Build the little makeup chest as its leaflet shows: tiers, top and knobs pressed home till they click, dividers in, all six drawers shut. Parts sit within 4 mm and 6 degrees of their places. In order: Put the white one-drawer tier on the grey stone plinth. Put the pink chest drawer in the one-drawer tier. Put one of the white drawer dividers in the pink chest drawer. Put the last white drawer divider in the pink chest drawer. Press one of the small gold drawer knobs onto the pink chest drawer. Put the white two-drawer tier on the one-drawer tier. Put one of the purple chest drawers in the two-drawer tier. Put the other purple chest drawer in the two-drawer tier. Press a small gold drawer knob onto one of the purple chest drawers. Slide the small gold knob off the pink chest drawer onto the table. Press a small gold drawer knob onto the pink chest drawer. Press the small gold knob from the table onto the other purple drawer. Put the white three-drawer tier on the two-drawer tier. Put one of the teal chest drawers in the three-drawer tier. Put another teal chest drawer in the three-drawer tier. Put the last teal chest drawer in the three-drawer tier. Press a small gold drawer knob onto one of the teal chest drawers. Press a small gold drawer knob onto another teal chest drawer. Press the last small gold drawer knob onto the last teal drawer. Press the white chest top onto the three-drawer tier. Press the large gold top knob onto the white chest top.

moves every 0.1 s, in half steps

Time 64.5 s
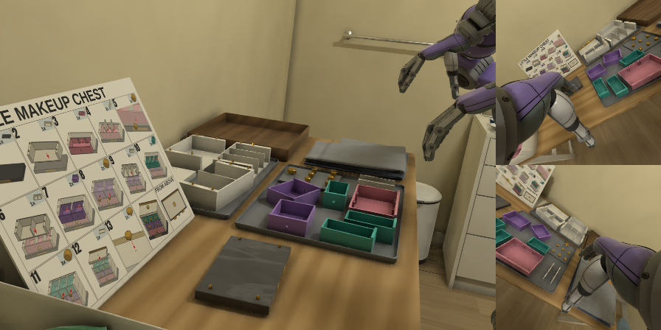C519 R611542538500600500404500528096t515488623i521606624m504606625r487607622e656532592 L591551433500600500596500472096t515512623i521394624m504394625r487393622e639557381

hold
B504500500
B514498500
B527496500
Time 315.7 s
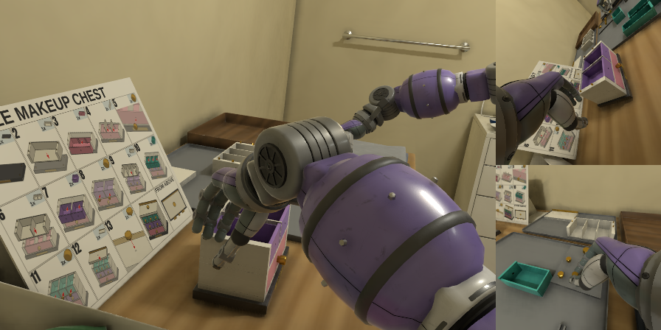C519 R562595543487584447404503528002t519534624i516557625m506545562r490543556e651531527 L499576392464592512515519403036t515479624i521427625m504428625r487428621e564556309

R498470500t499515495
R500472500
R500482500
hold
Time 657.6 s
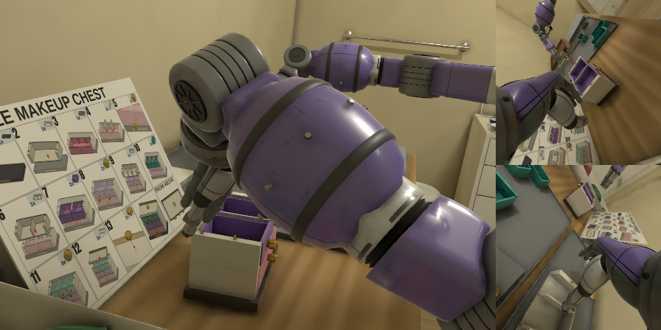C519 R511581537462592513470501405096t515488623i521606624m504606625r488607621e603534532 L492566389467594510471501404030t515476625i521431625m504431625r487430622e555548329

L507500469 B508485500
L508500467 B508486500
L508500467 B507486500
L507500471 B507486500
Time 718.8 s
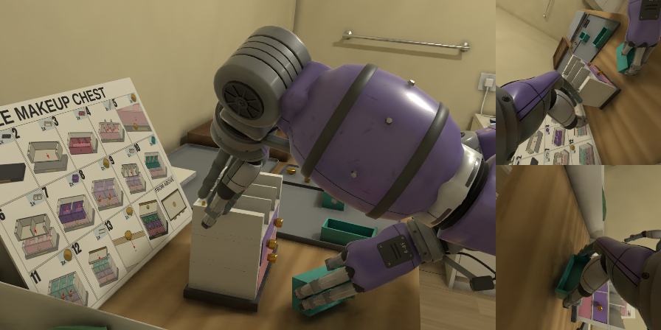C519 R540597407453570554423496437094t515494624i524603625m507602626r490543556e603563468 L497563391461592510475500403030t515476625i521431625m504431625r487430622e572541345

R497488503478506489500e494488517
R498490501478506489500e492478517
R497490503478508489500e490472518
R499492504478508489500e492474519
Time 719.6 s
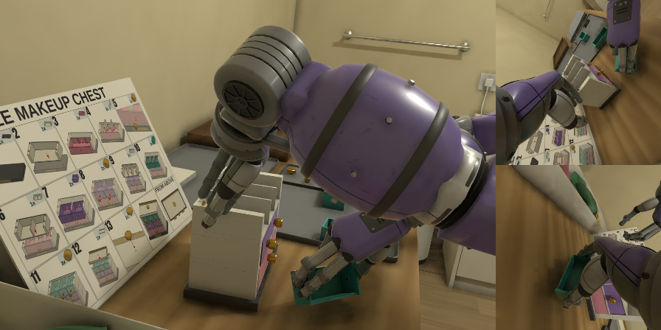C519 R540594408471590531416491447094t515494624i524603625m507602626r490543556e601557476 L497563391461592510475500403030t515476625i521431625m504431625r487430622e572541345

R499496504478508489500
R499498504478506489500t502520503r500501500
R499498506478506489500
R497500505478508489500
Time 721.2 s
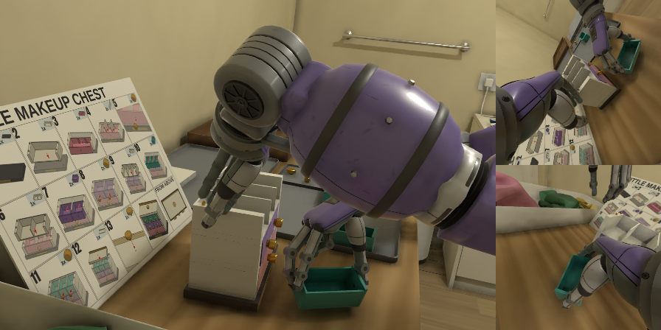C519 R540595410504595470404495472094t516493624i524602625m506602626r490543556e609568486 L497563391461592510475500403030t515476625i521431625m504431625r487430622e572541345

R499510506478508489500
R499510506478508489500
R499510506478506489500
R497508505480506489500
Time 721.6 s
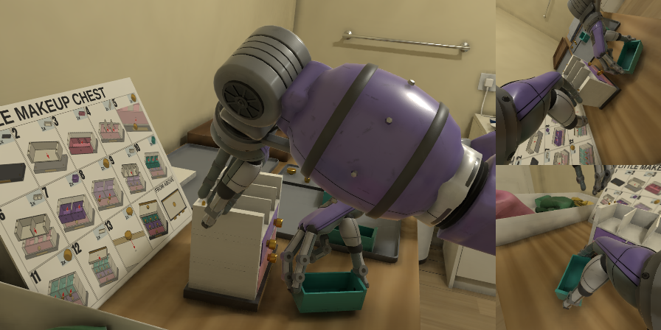C519 R540597410509589454403499477094t514493624i524602625m506602626r490543556e612572488 L497563391461592510475500403030t515476625i521431625m504431625r487430622e572541345

R499506506483506492500
R499504504487504493500
hold
Rt502521503
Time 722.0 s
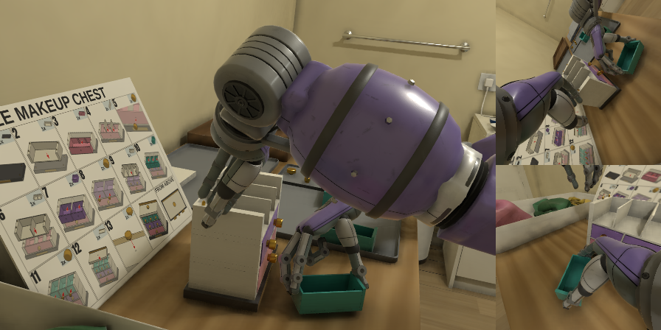C519 R539598411512584448402501480094t515493624i524602625m506602626r490543556e614574488 L497563391461592510475500403030t515476625i521431625m504431625r487430622e572541345

hold
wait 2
R500502498
R502504499
R502506499
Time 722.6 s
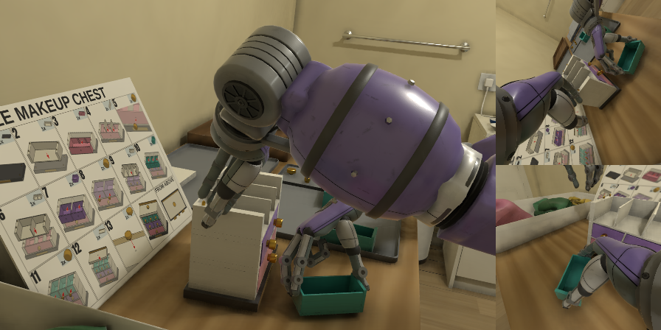C519 R540598410512585448402501480094t515493624i524602625m506602626r490543556e614574488 L497563391461592510475500403030t515476625i521431625m504431625r487430622e572541345

R500504500
R500504500
R500504500
hold
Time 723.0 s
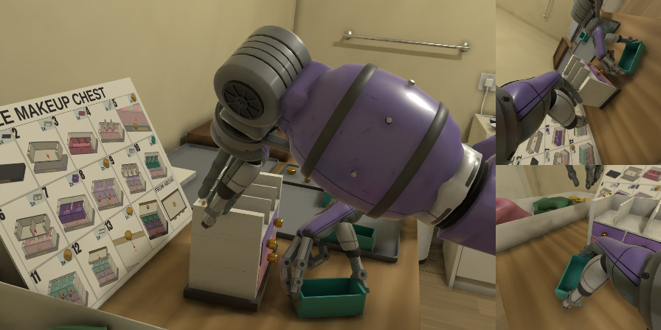C519 R540599410512585448402501480094t515493624i524602625m506602626r490543556e615575488 L497563391461592510475500403030t515476625i521431625m504431625r487430622e572541345

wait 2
Rt500510502i499493502m500494501
Rt499500500i500499500m500499500
Rt500499500i500501500m500501500
Rt500499500i500501500m500502500
Rt501500500i500502500m500502500
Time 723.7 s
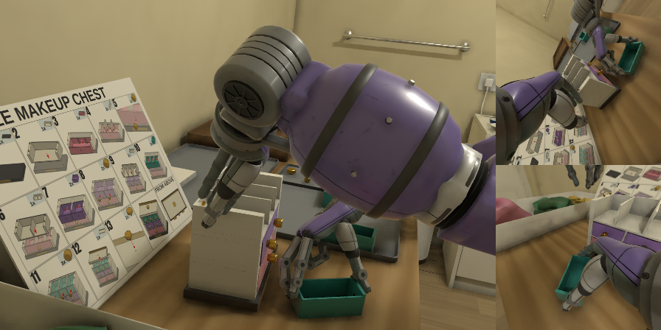C519 R540599410512585448402501480096t515490624i524605625m506604626r490543556e615575488 L497563391461592510475500403030t515476625i521431625m504431625r487430622e572541345

Rt501499500i500502500m500502500
hold
Rt500498499
Rr500498504
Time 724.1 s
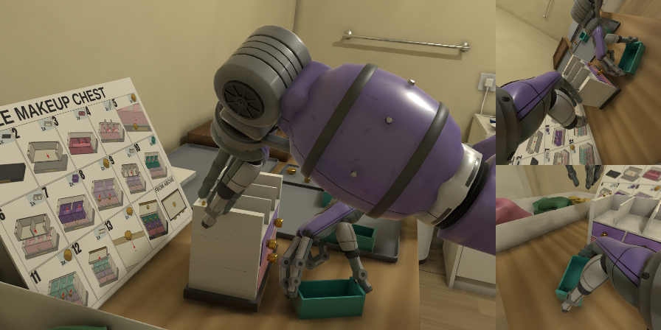C519 R540599410512585448402501480096t515488623i524606624m506605626r490543556e615575488 L497563391461592510475500403030t515476625i521431625m504431625r487430622e572541345

Rm500501500r500499505
Rr500499505
Rr500499505
Rr500499505
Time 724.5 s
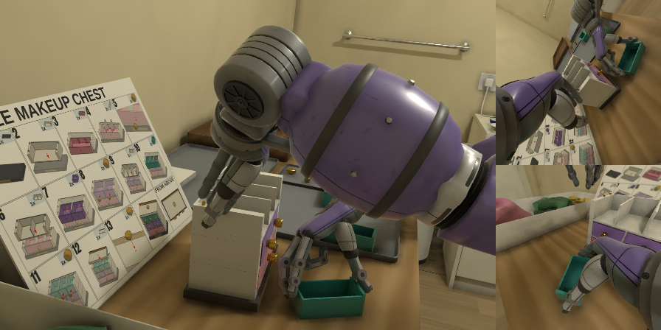C519 R540599410512585448402501480096t515488623i524606624m506606626r490541563e615575488 L497563391461592510475500403030t515476625i521431625m504431625r487430622e572541345

Rr500499504
hold
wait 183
Lt500502500i500496501m500498500
Lt499512502i501485503m501491502r501507497
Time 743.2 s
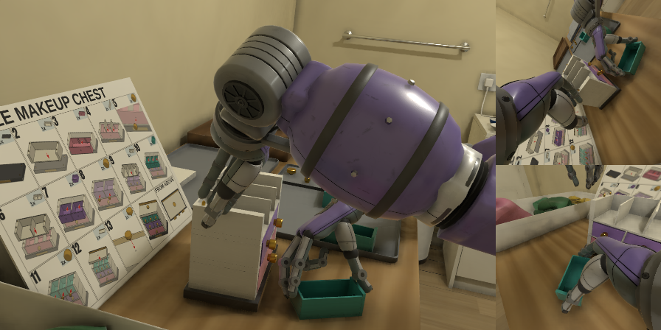C519 R540599410512585448402501480096t515488623i524606624m506606626r490541566e615575488 L497563391461592510475500403033t515477625i521429626m504430625r487430622e572541345

Lt499525501i502475502m501478502r502526478
Lt500531498i502474499m502469500r502528461
Lt501524496i502478496m502473498r502517455
Lr501506470
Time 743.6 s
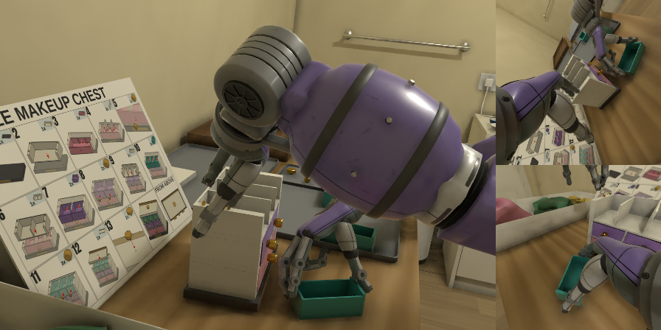C519 R540599410512585448402501480096t515488623i524606624m506606626r490541566e615575488 L497563391461592510475500403096t515509624i524397625m506397626r490459577e572541345

Lr501501485
Lt500502500r500501493
Lm500499500r500499496
hold
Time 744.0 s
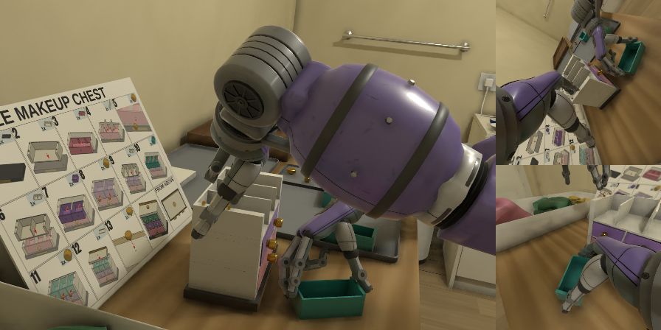C519 R540599410512585448402501480096t515488623i524606624m506606626r490541566e615575488 L497563391461592510475500403096t515513623i524394624m506394625r490460566e572541345

hold
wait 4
R500496502
R500492502
R500486502
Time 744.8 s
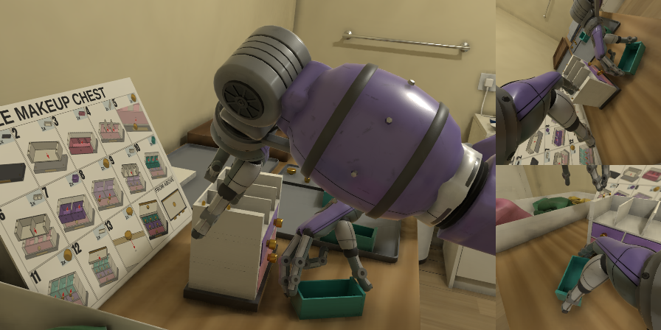C519 R540598411512585448402501480096t515488623i524606624m506606626r490541566e614574488 L497563391461592510475500403096t515512623i524394624m506394625r490459566e572541345

R501482502
R505480505
R510478509
R515476514
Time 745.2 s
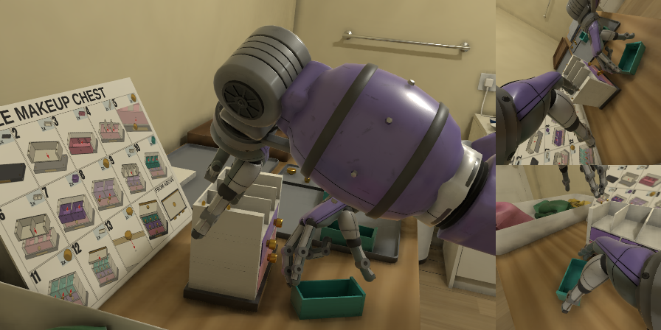C519 R541594412512585448402501480096t515488623i524606624m506606626r490541566e614573490 L497563391461592510475500403096t515512623i524394624m506394625r490459566e572541345

R519472517500502500500
R520472521502506499500e504490526
R519472523503514495500
R518476527506522491500
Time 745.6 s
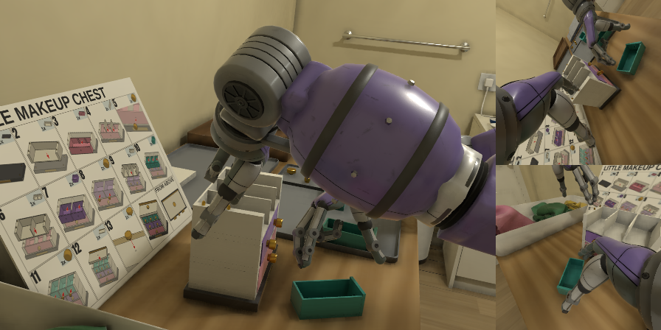C519 R545589416510585449401503485096t515488623i524606624m506606626r490541566e615572495 L497563391461592510475500403096t515512623i524394624m506394625r490459566e572541345

R518474529510528490500 L500500500500498500500
R518476531511532488500 L509498498502492500500
R517478535511534488500 L517498496502484500500
R514482538511534488500 L526496494502474499500
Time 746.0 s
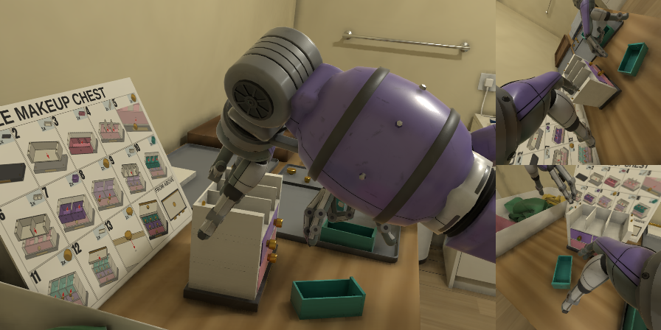C519 R548584423505588453401511508096t515488623i524606624m506606626r490541566e615569497 L499563391460591508481500402096t515512623i524394624m506394625r490459566e574543342

R512486544511534488500 L532494495503466497500
R511492550511532488500 L538492496503464497500e531510446
R510496556513532489500 L538494494503464497500
R510498562513534489500e500482518 L538496494505464497500
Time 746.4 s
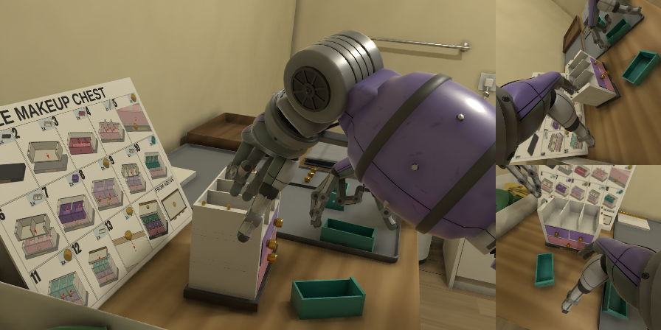C519 R551582434502591459408517534096t515488623i524606624m506606626r490541566e615567499 L506561389461592499507502400096t515512623i524394624m506394625r490459566e581546330

R510500564511534488500 L536496494505466497500
R509500566511532488500 L537498498505464497500
R508502561511532488500e499478520 L536500502503464497500
R508500561511534488500e497460530 L534502504503464497500
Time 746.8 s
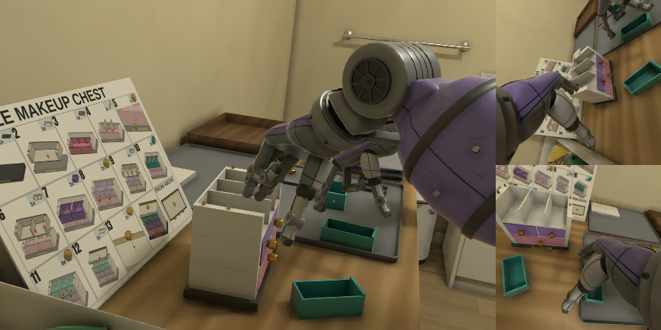C519 R553582448500594466420521557096t515488623i524606624m506606626r490541566e616563504 L514561388464593492533504406096t515512623i524394624m506394625r490459566e586546323

R508500563511534488500e496448534 L534506506503464495500
R510500562511532488500e499448533 L533510510503464497500
R509500560511530488500e500452527 L530512513503466497500
R506500538508520492500 L519508508502480499500
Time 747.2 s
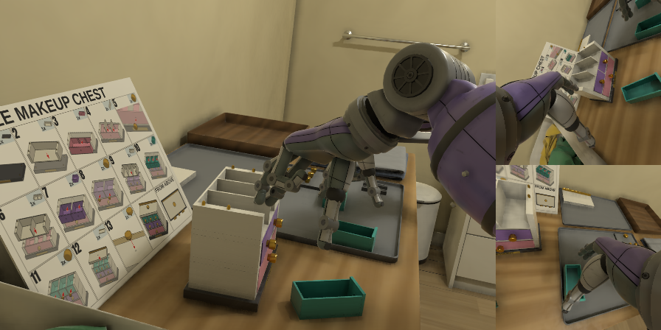C519 R555582461501596473439522576096t515488623i524606624m506606626r490541566e616553511 L521563390469594485557505418096t515512623i524394624m506394625r490459566e588547321

hold
L500500500
L500500500500500498500
R500500500
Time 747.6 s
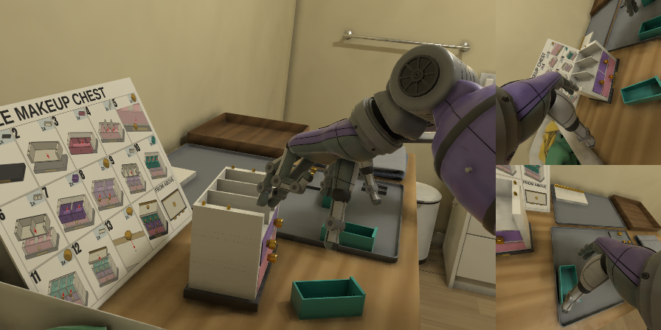C519 R555582463501597475442521578096t515488623i524606624m506606626r490541566e615552511 L522563390470594484559505419096t515512623i524394624m506394625r490459566e588547321

hold
hold
hold
R504500526505514495500e501474513 L510508509500484500500
R509502551508528492500e503454523 L522518519502470499500
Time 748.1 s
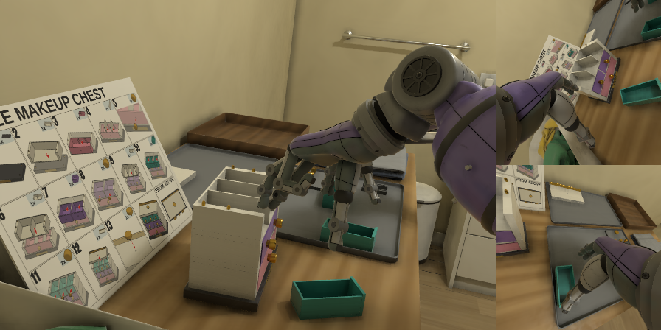C519 R556582466502597477447521582096t515488623i524606624m506606626r490541566e616550512 L524564391472594482565505424096t515512623i524394624m506394625r490459566e588547321

R507502565510534490500e504448526 L527524525503464497500
R507504565511534488500e504452519 L528524523503464497500
R506504563511532488500e503454515 L526522522502464499500
R506506565511532488500e503456513 L527524525502464499500
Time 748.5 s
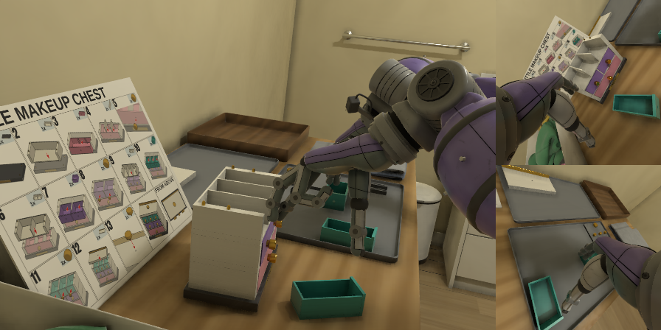C519 R558583480505598483471517594096t515488623i524606624m506606626r490541566e616540517 L530569396479595478583506444096t515512623i524394624m506394625r490459566e585551326

R503508566511532488500e502458509 L527524527503464497500
R502510564510532490500e501460506 L525522524503464497500
R504514561510530490500e501464504 L526520522501464496500
R505518559509528490500e500468500 L524520522501466496500
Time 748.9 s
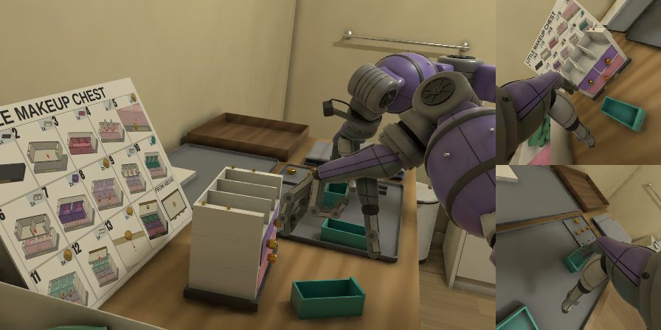C519 R559586494510599489495512599096t515488623i524606624m506606626r490541566e617532518 L536574401488596476595504469096t515512623i524394624m506394625r490459566e581556335

R505516559509528490500e499468498 L519520523502468499500
R507518559510530490500e495472495 L515524522502468499500
R507518559510530490500e494476492 L514528520501470496500
R503514558510528492500e491478488 L509526516501472496500e491504531
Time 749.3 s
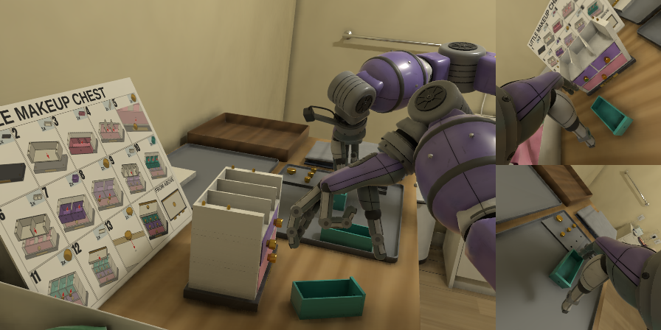C519 R561590507515599493517505598096t515488623i524606624m506606626r490541566e616526517 L539579405495597475600503491096t515512623i524394624m506394625r490459566e578560345

R502512546508522494500e491484488 L505530513500476498500e490486518
R503508531505516495500 L501530513502478499500e487480513
R503504515 L497530512502480499500e487484513
R501502506 L495528511502480499500e488488516
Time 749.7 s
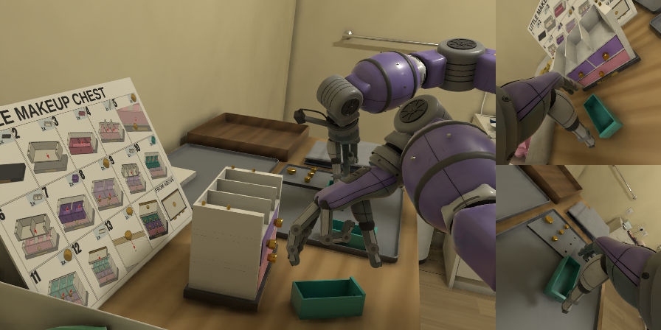C519 R561591513517598494527501596096t515488623i524606624m506606626r490541566e615524515 L540586408500597476600502508096t515512623i524394624m506394625r490459566e576557348

L495526511500480498500e492490519
L496526509500482498500e492492519
L496522507502486500500
L497516505502490500500
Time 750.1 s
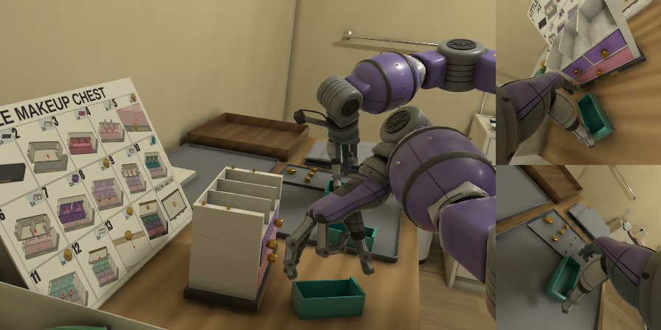C519 R561591513517598494527501596096t515488623i524606624m506606626r490541566e615524515 L539590409504597477598501519096t515512623i524394624m506394625r490459566e574556352

Le499496506
hold
L498500500
hold
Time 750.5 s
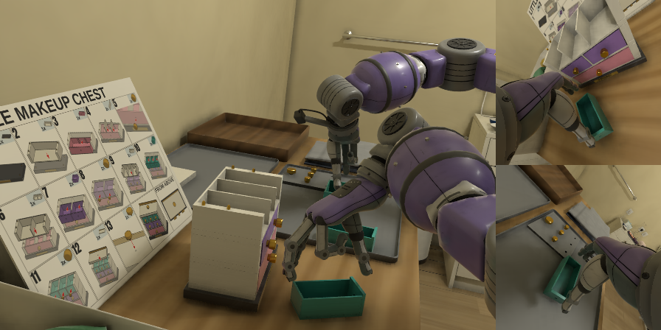C519 R561591513517598494527501596096t515488623i524606624m506606626r490541566e615524515 L539591410504597477598501521096t515512623i524394624m506394625r490459566e574556353

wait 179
L502502500
L502506500500500498500e496492499
L504510501
L504512499e497490497
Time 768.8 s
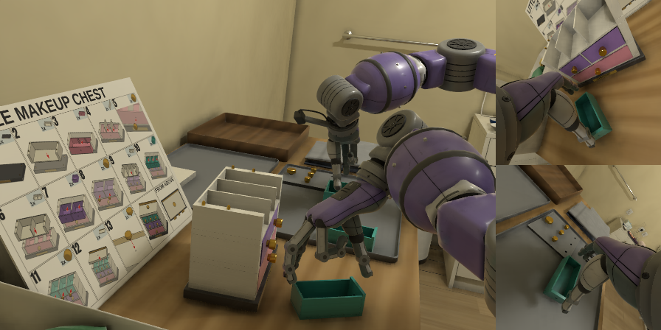C519 R561591513517598494526501596096t515488623i524606624m506606626r490541566e615524516 L539593410505597477598500521096t515512623i524394624m506394625r490459566e574555352

L504512501
L502512500e498490500
L502514500499500498500
L500514498e499490498
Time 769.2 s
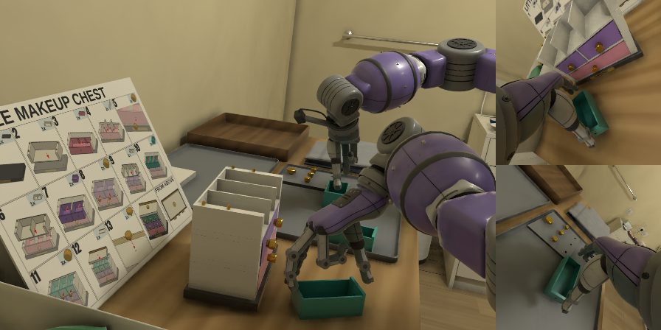C519 R561591513517598494527501596096t515488623i524606624m506606626r490541566e615524515 L540595410505597477598500521096t515512623i524394624m506394625r490459566e574553352

L500516500500500500500
L500514500
L500512500
L500508500
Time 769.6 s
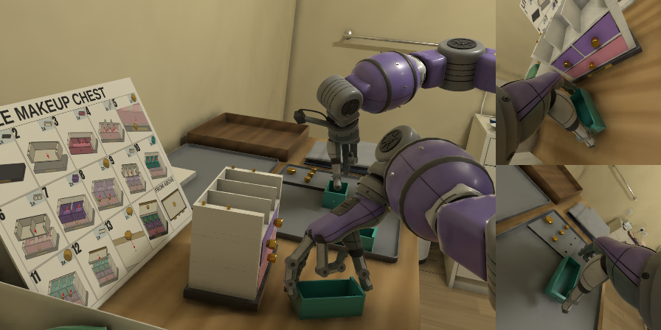C519 R561591513517598494527501596096t515488623i524606624m506606626r490541566e615524515 L540598410505597477598500521096t515512623i524394624m506394625r490459566e574553352

hold
hold
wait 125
Lt500497501i500504501m500504500
Lt500496501i500505501m500505500
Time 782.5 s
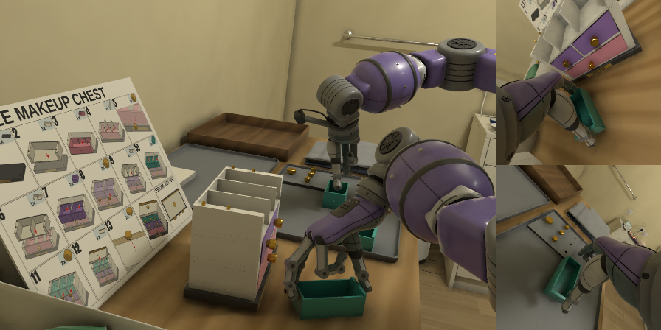C519 R561591513517598494526501596096t515488623i524606624m506606626r490541566e615524515 L540599410505597477598500521096t515511623i524396625m506396625r490459566e574554352

Lt500495501i500506501m500505500
Lt500501500i500501501m500505500
Lm500505500
Lt500491502i500505501m500502500
